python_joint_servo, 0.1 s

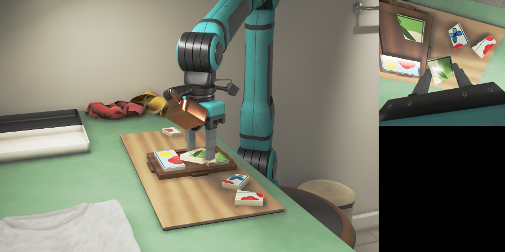R joints -74 -3 110 0 73 26, 216 529 92, 0 0 -100, -74 67 0, 52. Camera 146 1482 459, 9 -95 -31, -100 -10 -1
arm.servo_j([-1.285, -0.057, 1.928, 0.004, 1.270, 0.453])
arm.gripper.move(0.052)

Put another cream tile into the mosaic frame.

arm.servo_j([-1.271, -0.111, 1.978, 0.004, 1.276, 0.221])
arm.gripper.move(0.046)
